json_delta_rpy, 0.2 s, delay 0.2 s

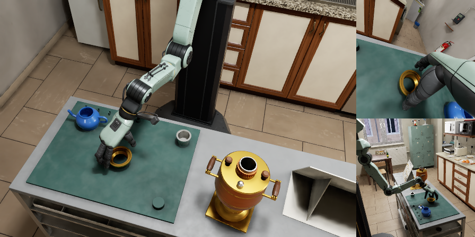R 698 -89 67, 0 0 -100, 88 -48 0, 112, tips 19 -9 149, 31 122 150, 8 121 150, -13 49 79. Base. Camera 1274 299 1093, -61 -18 -77, -33 94 4

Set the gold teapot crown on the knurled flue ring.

{"arm": {"position": {"x": -0.8, "y": -1.1, "z": -6.2}}}
